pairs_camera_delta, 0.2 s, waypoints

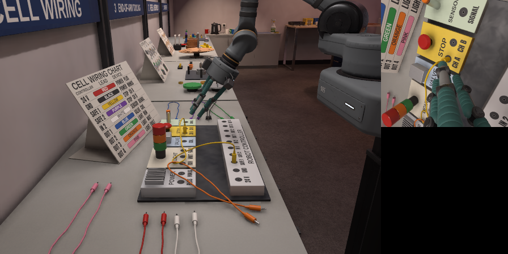R 19 -59 1072, -54 77 34, 46 -8 89, 28. Base. Camera 475, -2 -93 -37

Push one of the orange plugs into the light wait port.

position x=+3 y=-14 z=-11 rotation rx=+0.7 ry=+0.9 rz=-0.6 | base forward=+0 left=+0 turn_left=+0.0
